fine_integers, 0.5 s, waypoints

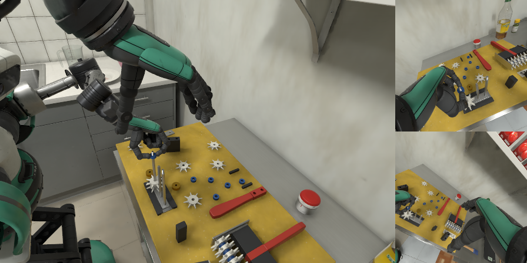R 394 -302 434, 0 0 -100, 100 0 0, 96, tips 15 -12 123, 21 106 124, 4 106 125, -13 107 122, -28 104 102. L 430 -126 185, 0 -37 -93, -100 0 0, 5, tips 18 -32 106, 18 -60 108, 7 -44 66, -10 -42 59, -22 -41 54. Base. Camera 299 -564 613, 42 69 -59, 87 -49 6
39441,-30246,43430,-22223,-22192,5,9600,1493,-1195,12309,2112,10564,12424,394,10618,12530,-1256,10668,12163,-2816,10435,10223,42971,-12569,18533,20094,-20171,3903,530,1779,-3179,10627,1825,-6039,10838,660,-4380,6629,-976,-4154,5912,-2170,-4086,5383,0,0,0

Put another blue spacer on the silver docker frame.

39383,-30248,43496,-22228,-22196,-2,9600,1493,-1193,12310,2112,10562,12425,393,10616,12531,-1256,10666,12164,-2816,10434,10224,42864,-12571,14222,20122,-20107,3829,216,1694,-3307,10526,1895,-5545,10634,662,-4379,6639,-984,-4149,5910,-2138,-4089,5396,38,13,-4
